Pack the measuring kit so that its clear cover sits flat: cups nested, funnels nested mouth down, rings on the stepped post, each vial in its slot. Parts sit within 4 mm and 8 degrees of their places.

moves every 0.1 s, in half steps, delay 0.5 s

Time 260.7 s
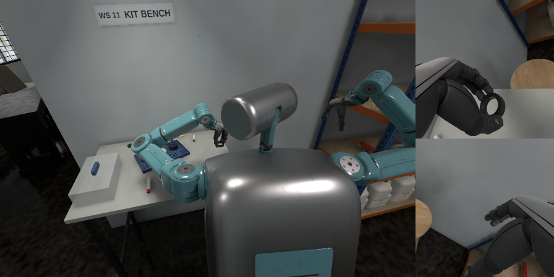C532 R632598429500600500495500600096t515488623i521606624m504606625e675598369 L507628445501600500446500416035t515480624i525430625m507430625e429610407

L422502526500462500500
L421502528499462502500
L421502528499462502500e482492475
L421502528502462501500
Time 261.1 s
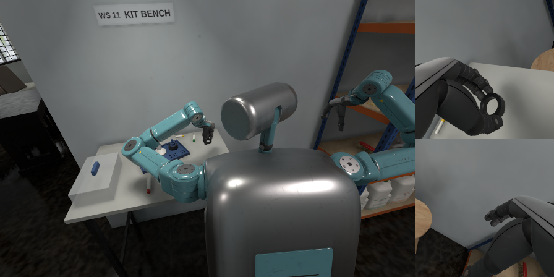C532 R632598429500600500495500600096t515488623i521606624m504606625e675598369 L491627451501600499472499404035t515480624i525430625m507430625e423609400

L422500526502462501500
L424502527499462502500
L426502528499462502500
L426502526500462500500
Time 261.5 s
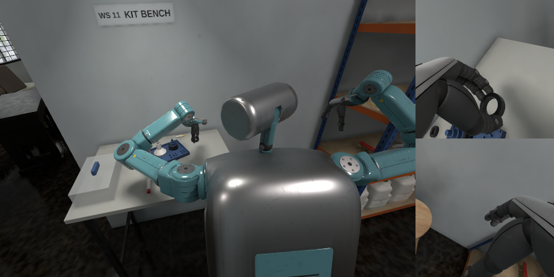C532 R632598429500600500495500600096t515488623i521606624m504606625e675598369 L474628457501600499500499400035t515480624i525430625m507430625e418608394

L429504525500466500500
L444514520499474502500
L464524513501482503500
L482526508502490501500
